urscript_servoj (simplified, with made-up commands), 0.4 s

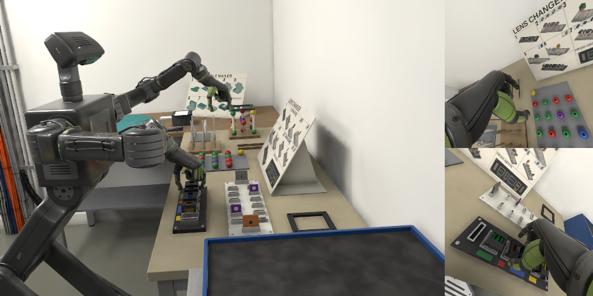R joints 93 24 -97 130 -128 90 -78, 381 -12 72, 0 1 -100, 99 12 0, 37, tips 15 11 124, 15 82 125, 6 43 73, -10 41 63, -22 40 56. L joints 103 81 -75 111 73 -92 50, 441 431 238, 0 -1 -100, -91 -41 0, 37, tips 15 -11 124, 15 -82 125, 7 -44 74, -10 -40 66, -22 -39 59. Torso joints 379. Base. Camera 621 -1191 558, -11 95 -29, 99 9 -6
right: servoj([1.6238, 0.4106, -1.6962, 2.2638, -2.2408, 1.5748, -1.3685])
right: rq_move(157)
right: set_thumb([0.015, 0.011, 0.124])
right: set_index([0.015, 0.082, 0.125])
right: set_middle([0.006, 0.043, 0.073])
right: set_ring([-0.010, 0.041, 0.063])
right: set_little([-0.022, 0.040, 0.056])
left: servoj([1.7950, 1.4111, -1.3067, 1.9363, 1.2656, -1.6129, 0.8763])
left: rq_move(157)
left: set_thumb([0.015, -0.011, 0.124])
left: set_index([0.015, -0.082, 0.125])
left: set_middle([0.007, -0.044, 0.074])
left: set_ring([-0.010, -0.040, 0.066])
left: set_little([-0.022, -0.039, 0.059])
set_torso([0.379])
set_base([0.000, 0.000, 0.0000])

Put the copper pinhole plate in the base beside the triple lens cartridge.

right: servoj([1.6855, 0.5947, -1.6435, 2.1937, -2.1477, 1.4579, -1.6045])
right: rq_move(159)
right: set_middle([0.006, 0.043, 0.074])
right: set_ring([-0.010, 0.041, 0.065])
right: set_little([-0.021, 0.040, 0.060])
left: servoj([1.7950, 1.4102, -1.3069, 1.9360, 1.2652, -1.6132, 0.8770])
left: rq_move(156)
left: set_little([-0.021, -0.039, 0.059])
